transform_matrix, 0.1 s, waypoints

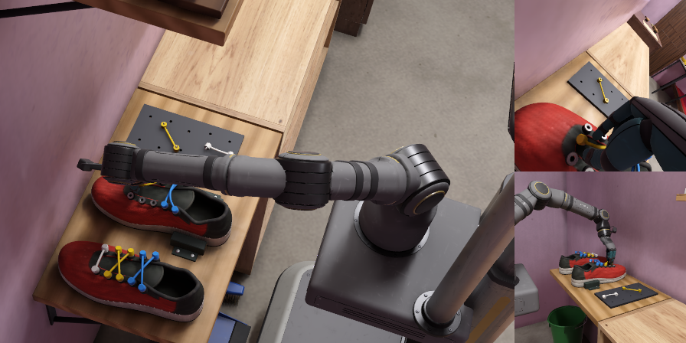R 547 84 89, 1 10 -99, -12 -99 -10, 7, tips 12 26 104, 13 53 106, 5 37 62. Base. Camera 217 901 1515, 7 -54 -84, -95 -30 11
matrix: 0.993 -0.115 0.013 0.547 -0.116 -0.988 0.103 0.084 0.001 -0.104 -0.995 0.089; gripper: 0.007; thumb: 0.012 0.026 0.104; index: 0.013 0.053 0.106; middle: 0.005 0.037 0.062
base: 0.000 0.000 0.000

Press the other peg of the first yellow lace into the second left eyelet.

matrix: 0.994 -0.109 0.006 0.546 -0.109 -0.989 0.099 0.085 -0.005 -0.099 -0.995 0.087; gripper: 0.003; thumb: 0.012 0.030 0.104; index: 0.013 0.047 0.106
